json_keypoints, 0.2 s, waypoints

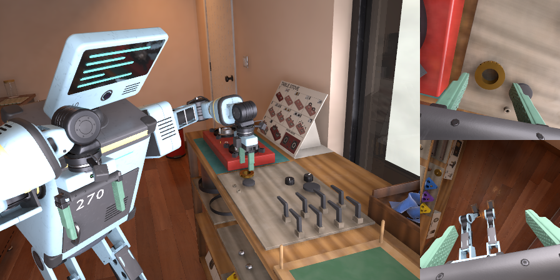R 352 -175 1110, 0 0 -100, 0 -100 0, 110. L 310 493 962, 0 0 -100, 84 -55 0, 67. Base. Camera 929 -491 1479, -59 74 -33, 79 60 -8
{"right": {"points": [351.6, -174.9, 1229.9, 351.7, -109.9, 1109.9, 351.7, -239.9, 1109.9]}, "left": {"points": [310.4, 493.3, 1081.7, 346.3, 469.5, 961.5, 273.5, 517.4, 961.8]}, "base": [0.0, 0.0, 0.000]}

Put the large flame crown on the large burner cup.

{"right": {"points": [351.5, -175.1, 1229.8, 351.6, -110.1, 1109.9, 351.6, -240.1, 1109.8]}, "left": {"points": [310.2, 493.6, 1073.7, 346.5, 469.6, 953.6, 273.7, 517.6, 953.7]}}
